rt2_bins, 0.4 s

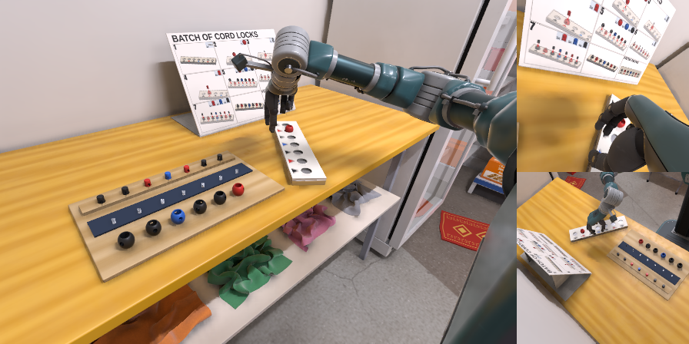R 589 -279 82, 0 0 -100, 73 -69 1, 29, tips 16 25 124, 24 68 125, 6 69 125, -10 41 65, -21 40 59. Base. Camera 138 249 367, 57 -62 -53, -71 -70 4

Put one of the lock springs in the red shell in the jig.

0 118 175 127 127 129 184 178 128 128 128 128 128 128 128 128 128 128 127 129 128 127 129 128 128 128
